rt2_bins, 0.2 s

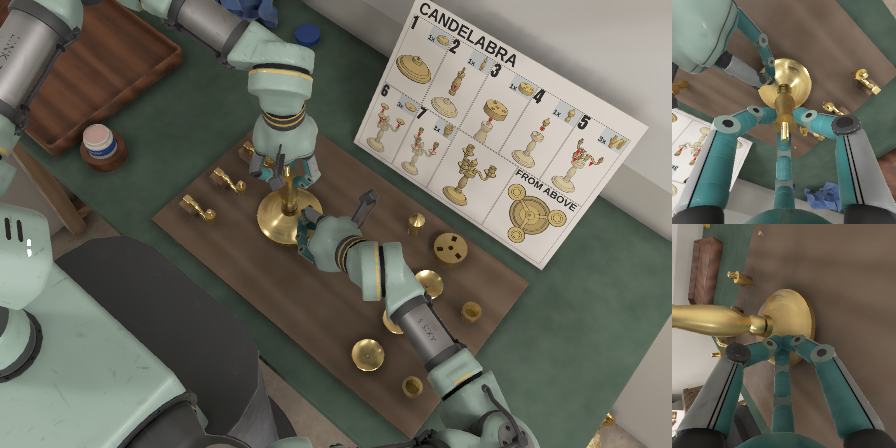R 450 21 46, 18 76 -62, -14 -61 -78, 0, tips 0 -9 147, 6 0 147, -6 0 147. L 459 67 156, 0 0 -100, -90 43 0, 23, tips 0 21 146, 17 -9 146, -16 -9 146. Base. Camera 73 -321 1011, 38 28 -88, 64 -77 3

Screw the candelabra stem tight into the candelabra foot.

0 128 128 128 128 128 128 254 128 128 128 128 128 128 128 128 128 128 128 129 128 128 131 240 128 130 129 131 126 129 126 127 129 128 128 128
